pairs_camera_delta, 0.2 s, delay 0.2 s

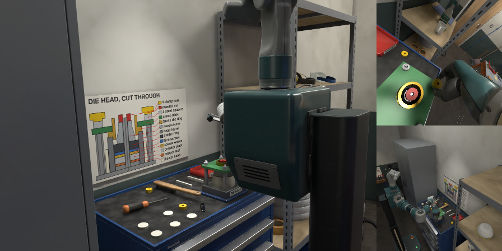R 215 133 1260, 2 99 16, 71 -13 69, 12, tips 14 28 124, 16 65 125, 7 45 63, -11 43 56, -22 42 51. Base. Camera 496, -4 -99 -16

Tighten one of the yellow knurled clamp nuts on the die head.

position x=-1 y=+0 z=+1 rotation rx=+1.2 ry=+40.2 rz=+5.6 grip=-12 thumb thumb_x=+1 thumb_y=+5 thumb_z=-2 index index_x=+0 index_y=-5 index_z=-1 middle middle_x=+0 middle_y=+0 middle_z=+1 ring ring_x=+0 ring_y=+0 ring_z=+0 little little_x=+1 little_y=-1 little_z=+1 | base forward=+0 left=+0 turn_left=+0.0
